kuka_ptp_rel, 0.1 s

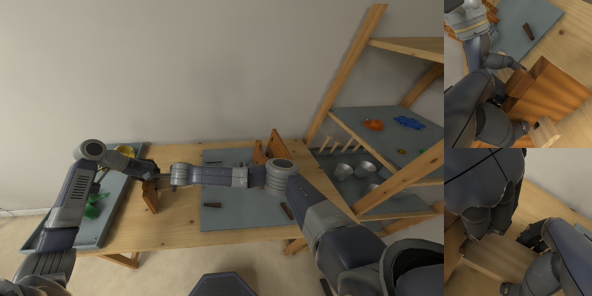R joints -6 67 -87 72 33 -62 83, 504 182 918, -4 25 -97, 99 17 0, 55, tips 15 12 124, 21 82 126, 4 82 125, -12 82 122, -27 81 109. L joints 56 49 -53 84 75 -98 -82, 487 266 964, 20 4 -98, 2 100 4, 12, tips 14 -32 124, 18 -60 126, 3 -59 125, -14 -57 122, -29 -54 109. Torso joints 631. Base. Camera 116 -4 1496, 72 -6 -70, -8 -100 0

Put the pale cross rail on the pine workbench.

R: PTP_REL {A1 -0.90, A2 -0.04, A3 -0.01, A4 -0.88, A5 -0.10, A6 0.24, A7 0.30}
R: GRIP(40.1)
L: PTP_REL {A1 0.06, A2 -0.19, A3 -0.10, A4 -0.08, A5 -0.14, A6 0.13, A7 -0.20}
L: GRIP(0.4)
SET_torso({t1 1.7})
